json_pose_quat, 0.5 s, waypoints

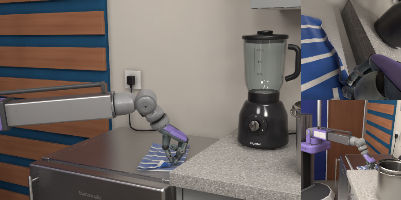R 906 -220 872, -7 0 -100, 100 5 -7, 0, tips 19 43 121, 23 59 122, 7 51 123, -8 29 66, -17 31 58. Camera 486 -1565 1332, 24 95 -18, 97 -25 -2
{"arm": {"position": [0.906, -0.220, 0.872], "rotation": [0.026, -0.687, -0.726, 0.024], "gripper": 0.000, "thumb": [0.019, 0.043, 0.121], "index": [0.023, 0.059, 0.122], "middle": [0.007, 0.051, 0.123], "ring": [-0.008, 0.029, 0.066], "little": [-0.017, 0.031, 0.058]}}

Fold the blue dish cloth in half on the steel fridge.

{"arm": {"position": [0.906, -0.220, 0.873], "gripper": 0.019, "thumb": [0.014, 0.030, 0.122], "index": [0.024, 0.065, 0.123], "middle": [0.007, 0.065, 0.123], "ring": [-0.008, 0.031, 0.076], "little": [-0.017, 0.032, 0.067]}}
